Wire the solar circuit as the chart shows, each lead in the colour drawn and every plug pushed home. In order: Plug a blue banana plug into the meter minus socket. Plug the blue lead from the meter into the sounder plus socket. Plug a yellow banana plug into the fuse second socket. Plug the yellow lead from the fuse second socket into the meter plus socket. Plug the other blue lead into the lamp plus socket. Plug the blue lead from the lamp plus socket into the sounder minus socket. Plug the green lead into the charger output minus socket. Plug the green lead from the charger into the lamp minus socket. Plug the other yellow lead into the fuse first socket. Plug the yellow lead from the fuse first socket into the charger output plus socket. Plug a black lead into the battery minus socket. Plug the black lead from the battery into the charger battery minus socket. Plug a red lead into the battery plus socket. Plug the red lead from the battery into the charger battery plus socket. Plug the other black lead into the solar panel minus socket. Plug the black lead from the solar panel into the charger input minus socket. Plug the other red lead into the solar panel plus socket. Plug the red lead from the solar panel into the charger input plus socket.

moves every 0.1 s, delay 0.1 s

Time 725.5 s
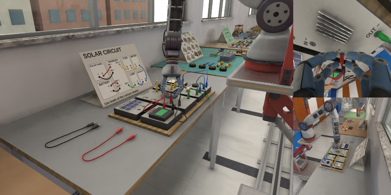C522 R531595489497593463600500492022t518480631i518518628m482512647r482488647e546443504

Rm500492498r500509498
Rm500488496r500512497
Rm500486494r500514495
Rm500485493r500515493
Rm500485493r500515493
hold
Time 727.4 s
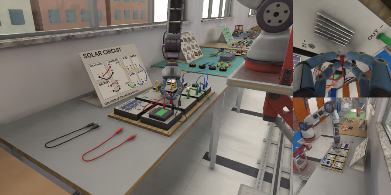C522 R530597489497593462600500492022t518480630i518518628m482510646r482490646e544446505

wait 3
R500503500
R500500500
R500498500
R500496500
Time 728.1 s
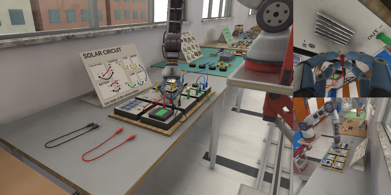C522 R530597489497593463600500492022t518480630i518518628m482510647r482490646e545445505

Rm500492498r500507499
Rm500489496r500510498
R499499500m500487495r500511497
Rm500486494r500513495
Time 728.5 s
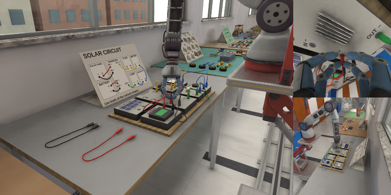C522 R530596489497593463600500492022t518480631i518518628m482510647r482491647e545444505

Rm500485493r500515493
R500500500m500502498r500494499
Rm500507499r500493499
Rm500507499r500493499
Rm500509500r500490500
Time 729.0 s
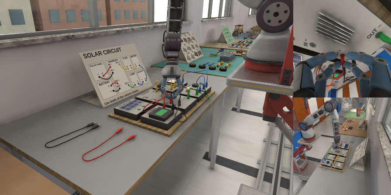C522 R530596489497593463600500492022t518480631i518518628m482513646r482487646e545444505

Rm500504501r500495501
Rm500501501r500498501
hold
Rr500501500
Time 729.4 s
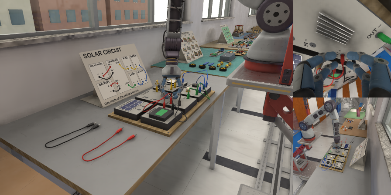C522 R530596489497593463600500492022t518480631i518518628m482518647r482482647e545444505

hold
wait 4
R500495501
R500489503
R499481506501500501500
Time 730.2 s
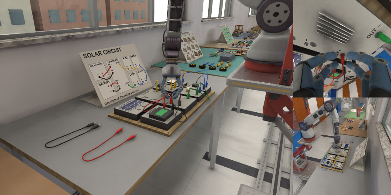C522 R530594490497593463600500492022t518480631i518518628m482518647r482482647e546442504

R497476508503500502500
R493471509508500504500
R489470509513499505500
R488473507517498506500
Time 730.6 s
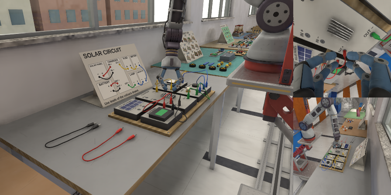C522 R528583493492596473600506492022t518480630i518518628m482518647r482482647e553431498

R488479505518498506500
R488484502519497505500
R487486500519495504500
R485487498519494504500
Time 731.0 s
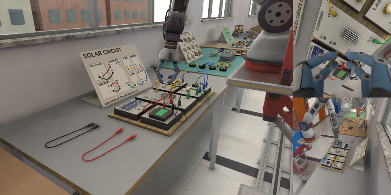C522 R522575495485599497599515500022t518480630i518518628m482518647r482482647e556423486

R484488498519494504500
R482488498519495504500
R480488497519496503500
R478491496518498503500
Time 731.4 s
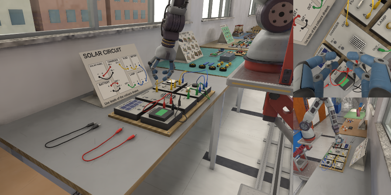C522 R515570495479595522597519512022t518480630i518518628m482518647r482482647e556420475

R477495495518500503500
R477497495518503502500
R476498494518504501500
R477499493518506500500
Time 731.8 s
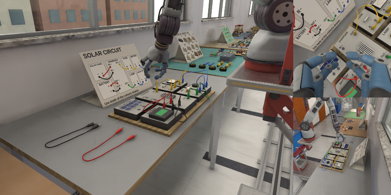C522 R506568494477586545597519514022t518480630i518518628m482518647r482482647e549424464

R478499494518507500500
R478499494517508500500
R478500495516509500500
R478501494515511499500
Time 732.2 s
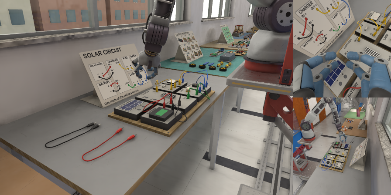C522 R497568492483573566598516507022t518480630i518518628m482518647r482482647e540433453

R480502494515513499500
R481503494513513498500
R482504494512512497500
R483506495511511496500
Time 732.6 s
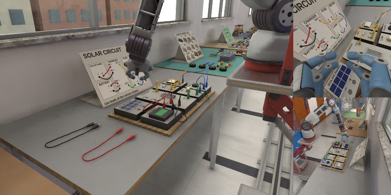C522 R490568490498560580599513492022t518480630i518518628m482518647r482482647e532446446

R485508496510511496500
R487509496508511496500
R487508496507511496500
R487507497506511496500
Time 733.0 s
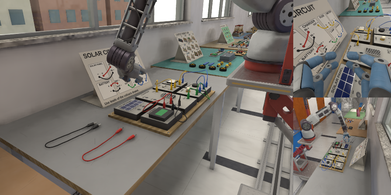C522 R484571488514550586597509478022t518480630i518518628m482518647r482482647e524459442

R487507499504512497500
R489507498503512497500
R490507498502512497500
R490507497502511497500
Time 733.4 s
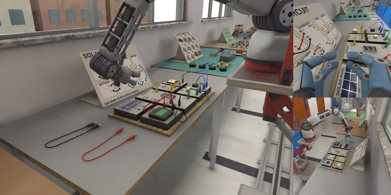C522 R480574487531544584593506463022t518480630i518518628m482518647r482482647e519472443

R490507499501511498500
R490507499500511499500
R490505500499512499500
R490505499498512499500
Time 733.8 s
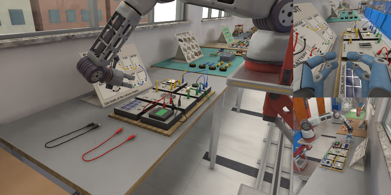C522 R477576486545543578585504448022t518480630i518518628m482518647r482482647e516484446

R491506499498511498500
R493507499498509499500
R495508500498507499500
R497508500498505499500
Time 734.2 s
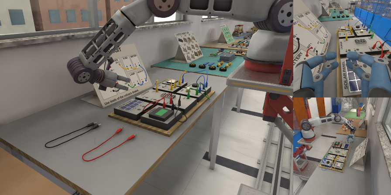C522 R474579486556545570578501437022t518480630i518518628m482518647r482482647e514494449

R497508500499503499500
hold
hold
hold
